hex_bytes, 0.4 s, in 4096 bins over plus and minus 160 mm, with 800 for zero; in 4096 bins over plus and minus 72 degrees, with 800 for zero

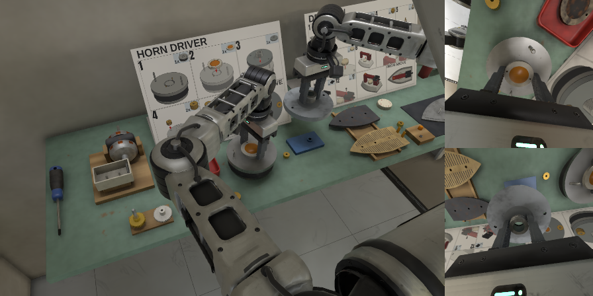R 235 537 679, 0 100 0, -90 0 -43, 34. L 75 611 560, 0 100 0, -59 -1 80, 57. Base. Camera 677, 0 74 67, 100 1 0

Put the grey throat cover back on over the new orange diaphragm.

800800800800800800C7680080082B8067FE800886800800800
